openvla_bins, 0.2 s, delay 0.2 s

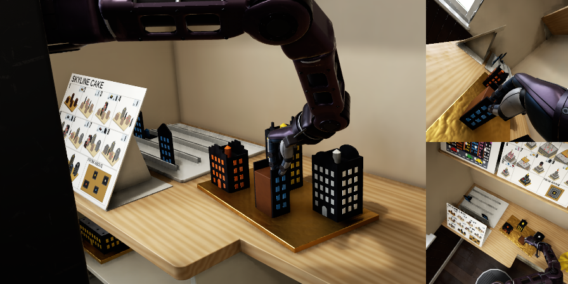R 134 53 992, -5 85 52, -52 -46 72, 2, tips 13 28 105, 20 43 106, 5 43 106, -8 35 50, -18 34 45. Base. Camera 486, -8 -95 -31

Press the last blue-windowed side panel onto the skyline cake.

128 128 128 128 128 128 40 128 127 128 128 129 128 128 129 128 128 128 128 128 128 128 128 128 128
